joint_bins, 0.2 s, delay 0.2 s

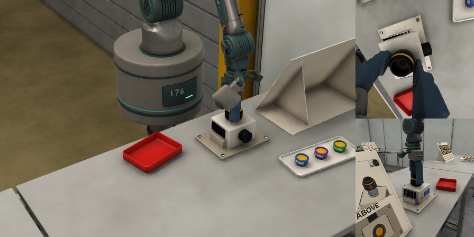R joints 0 31 117 0 31 120, 506 -4 109, 0 0 -100, 87 -50 0, 55. Torso joints 255. Base. Camera 1738 -910 1082, -73 42 -54, 50 86 -1

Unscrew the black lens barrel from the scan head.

126 128 127 128 128 102 129 128 128 128 128
